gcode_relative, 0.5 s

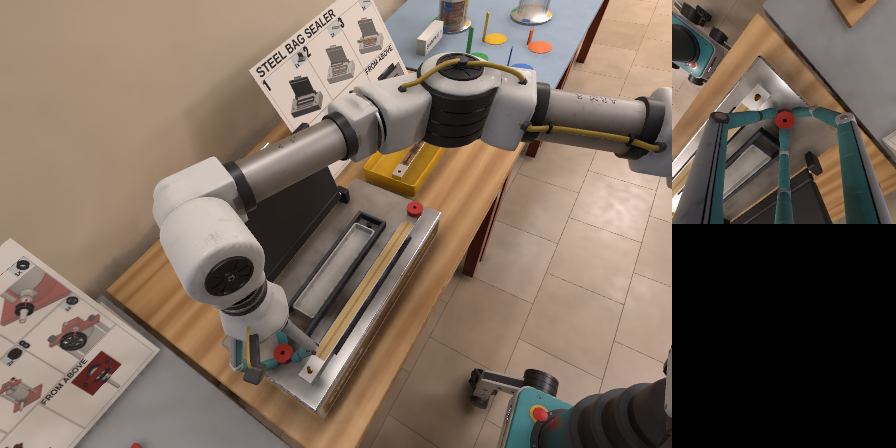R 556 202 945, 0 1 -100, 99 16 0, 24, tips 0 -18 199, 17 10 199, -15 9 199. Base. Camera 322 304 1532, 38 -48 -79, -87 -47 -13

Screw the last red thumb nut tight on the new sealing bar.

G91 G1 X-27.7 Y3.3 Z31.2 A0.1 B0.1 C21.1 S8.6
